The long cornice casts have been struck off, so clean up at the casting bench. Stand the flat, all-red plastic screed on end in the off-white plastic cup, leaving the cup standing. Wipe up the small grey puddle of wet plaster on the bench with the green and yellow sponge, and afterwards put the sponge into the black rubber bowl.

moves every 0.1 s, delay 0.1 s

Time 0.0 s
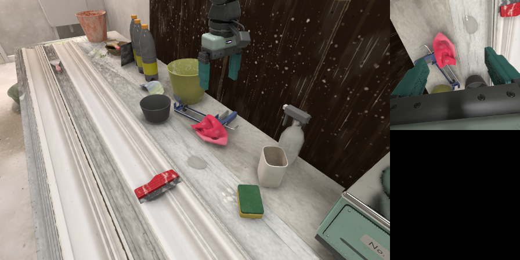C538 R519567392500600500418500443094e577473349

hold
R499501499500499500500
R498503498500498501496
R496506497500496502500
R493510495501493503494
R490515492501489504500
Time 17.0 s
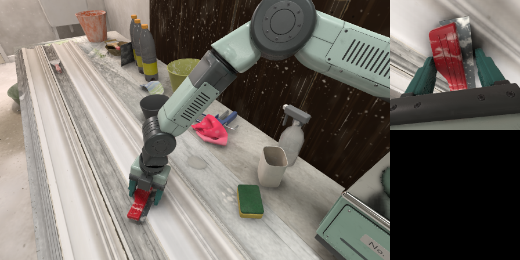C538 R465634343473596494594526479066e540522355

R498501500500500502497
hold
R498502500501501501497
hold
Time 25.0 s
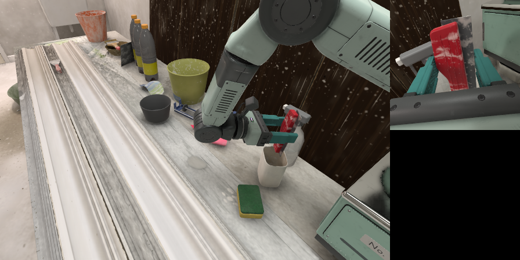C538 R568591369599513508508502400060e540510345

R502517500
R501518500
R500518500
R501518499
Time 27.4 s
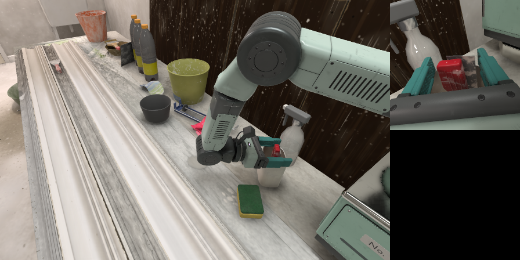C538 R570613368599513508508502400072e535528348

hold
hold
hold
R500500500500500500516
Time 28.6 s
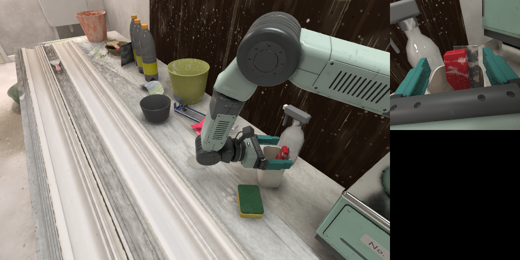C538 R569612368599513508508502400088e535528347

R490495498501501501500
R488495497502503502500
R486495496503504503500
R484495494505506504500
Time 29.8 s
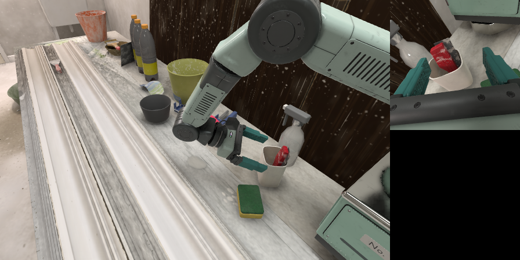C538 R552606360593536487479522405088e538516345

R490499488510512510500
R491501488510512511500
R491502489509512511500
R491503489509512511500
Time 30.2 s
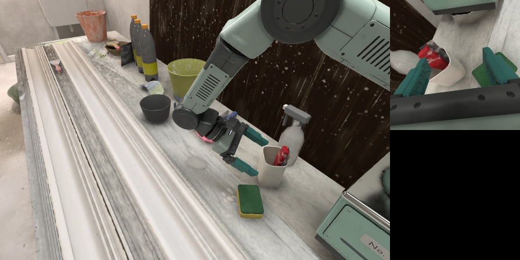C538 R546605354581554477455531416088e541508343

R493503489510512510500
R494503489510512510500
R495504490510513511500
R496506492510513511500
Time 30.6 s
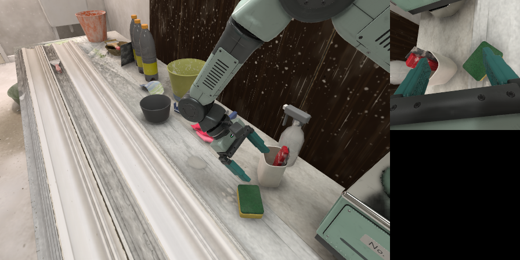C538 R543607349567569473437534430088e544500341

R498507492510512511500
R498508493510512511500
R499509494510512511500
R500510495510512510500
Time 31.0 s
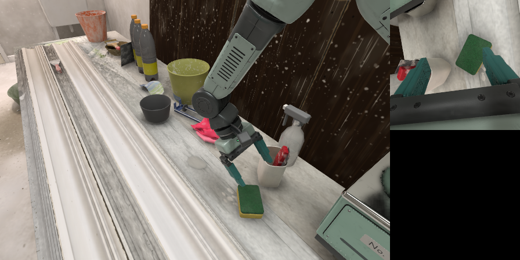C538 R542609346552581473422532446088e549492338

R500511495510512510500
R500511496510512511500
R501512498510512511500
R501512499510512511500
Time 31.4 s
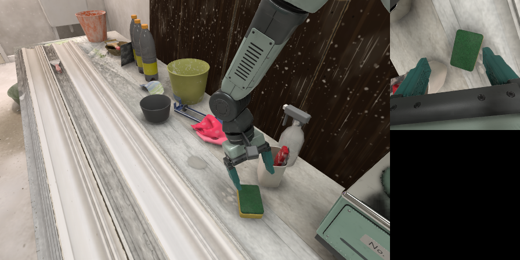C538 R542614344532592479409525468088e553487335

R501513499510512511500
R501514500510512510500
R501515501509511509500
R502516501508509508500
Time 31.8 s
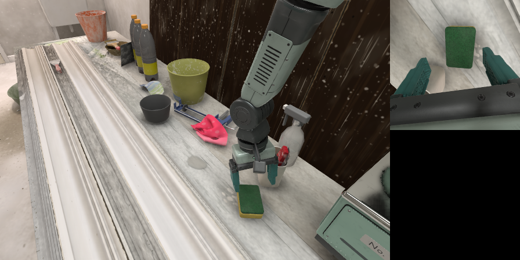C538 R542620344514598489402513488088e554485334

R502515501506508507500
R501514501505506506500
R500512501504505504500
R500510500503503503500
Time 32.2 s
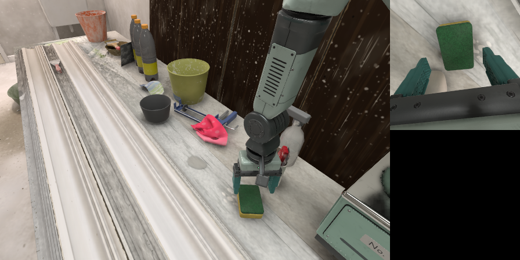C538 R543627344503600497400503501088e553488338

R500508500
R500506500
R500504500
R500502500
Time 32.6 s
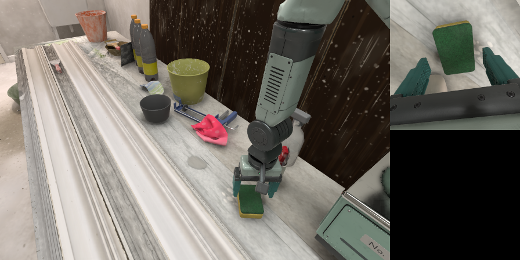C538 R543630344500600500400500504088e552490341

R500501500
hold
hold
R500502500
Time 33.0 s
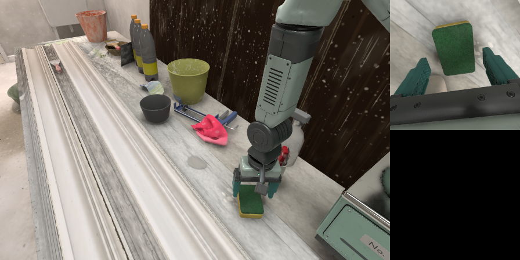C538 R543631344500600500400500504088e551491341

R499504500500501500497
R498506499
R498508499
R499510499
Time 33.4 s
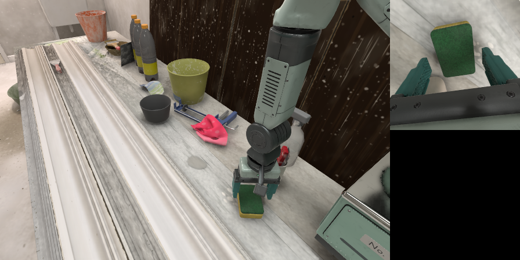C538 R543632344500600500400500504085e550492342

R499512499
R499512500
R500511500500500500497
R500509500
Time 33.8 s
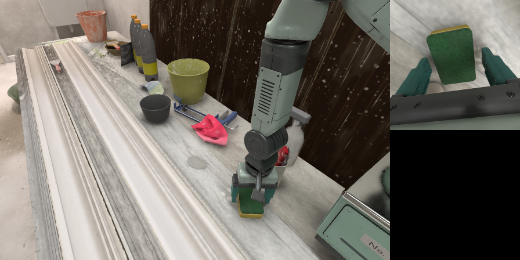C538 R542637344501600500400501504085e548497344

R500506500
R500504500
R500501500
hold
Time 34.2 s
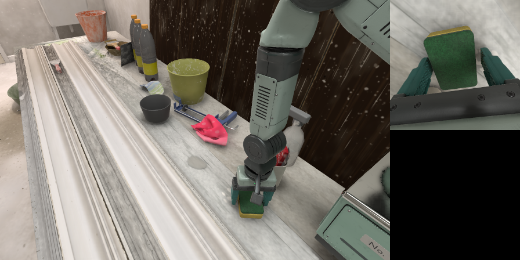C538 R542640344500600500400500504082e546500346

R500500500500500500495
hold
R500500500500500500495
R500500500500500500495
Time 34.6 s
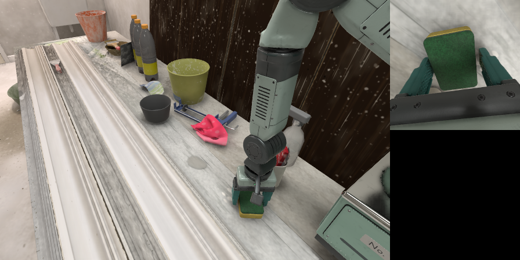C538 R542640344500600500400500504077e546500346

R500500500500500500495
R500500500500500500495
R500500500500500500495
R500500500500500500495
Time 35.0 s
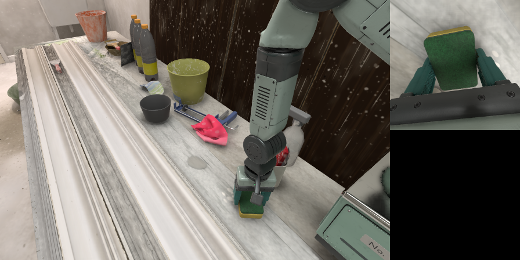C538 R542640344500600500400500504067e546500346

R500500500500500500495
R500500500500500500495
R500500500500500500495
R500500500500500500495
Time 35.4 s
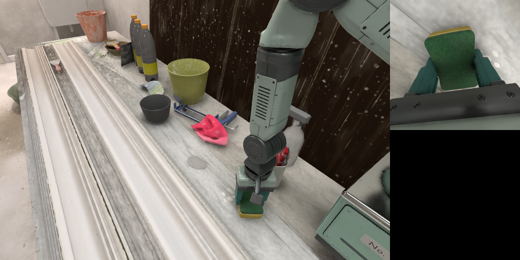C538 R542640344500600500400500504059e546500346

R500500500500500500495
hold
R500500500500500500495
hold
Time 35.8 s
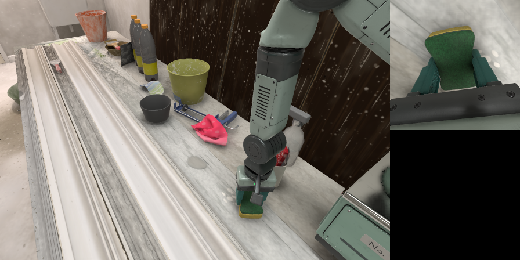C538 R542640344500600500400500504053e546500346

R500500500500500500495
hold
R500501500500500500495
hold
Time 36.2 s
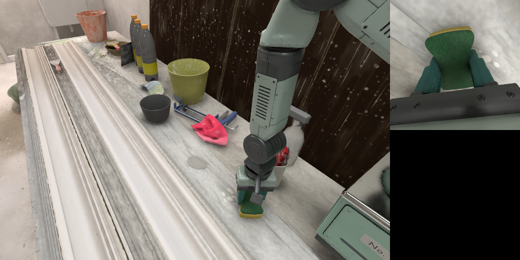C538 R542640344500600500400500504047e547500346

R500501500500500500495
hold
R500501500500500500495
hold
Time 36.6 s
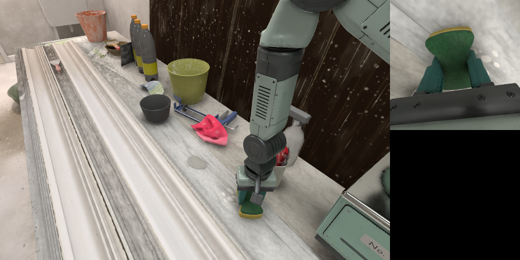C538 R542640344500600500400500504041e546500346

R500501500500500500495
hold
R500500500500500500495
hold
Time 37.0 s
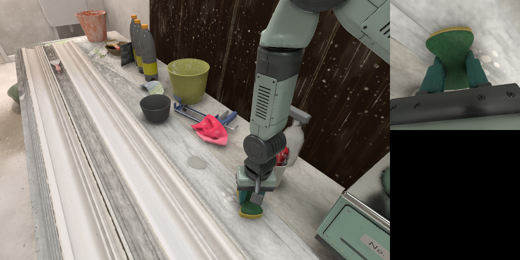C538 R542640344500600500400500504036e546500346

R500501500500500500495
hold
R500501500500500500495
hold
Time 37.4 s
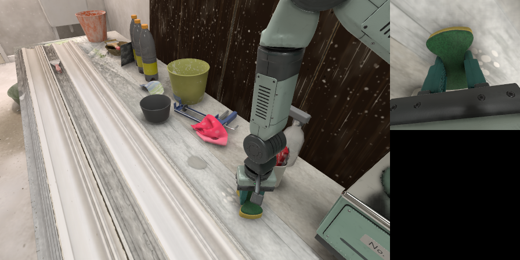C538 R542640344500600500400500504032e547500346

hold
R500500500
R500498500
R499495501
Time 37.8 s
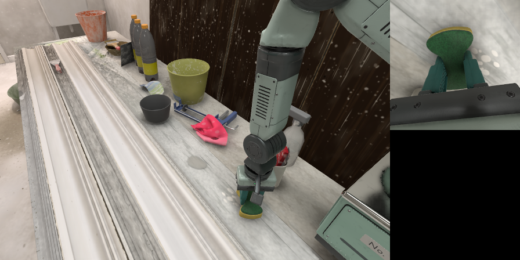C538 R542640344500600500400500504031e547499345

R498493501
R496490503500498500500
R494489506500497500500
R490488509500495500500
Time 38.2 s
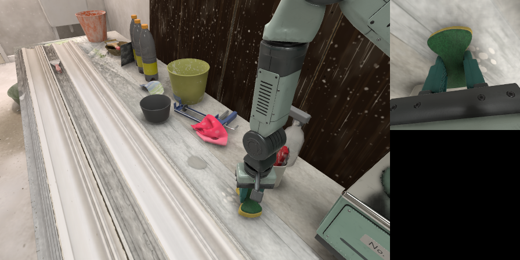C538 R541637344500600500400500503031e548497344

R487489510500493500500
R485491512500491500500
R485493514500491500500
R483495516501491500500
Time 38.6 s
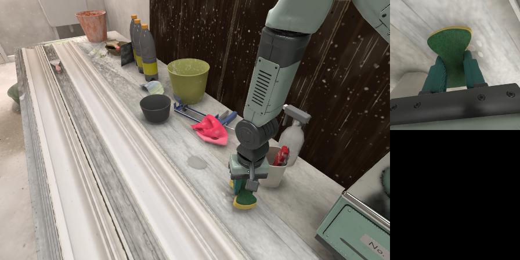C538 R536632348500600500400500494031e549493340

R481498518501491500500
R481500518500491500500
R481502519500491500500
R481504518500491501500
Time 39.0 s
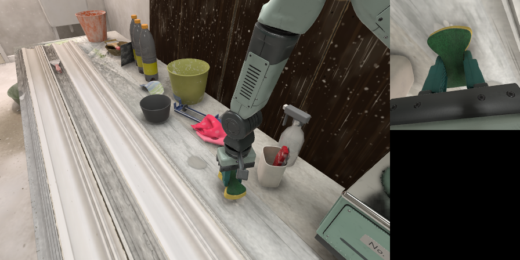C538 R529631356501600500402501480031e548495340

R482506518500491501500
R483508516500491500500
R485510515500492500500
R487512513500493500500
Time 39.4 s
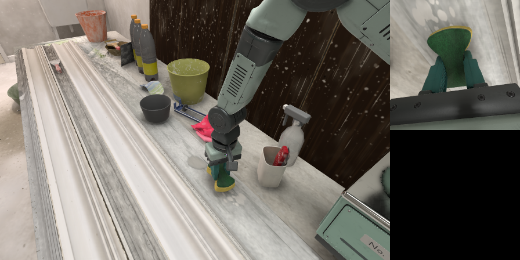C538 R521633363500600500405500467031e546499344

R489513511500494500500
R492513509500495501500
R495511507500497501500
R497507504
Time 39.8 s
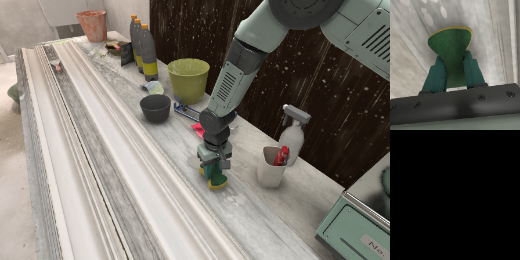C538 R516639368500600500409500459031e544506348

R498506503
hold
hold
hold
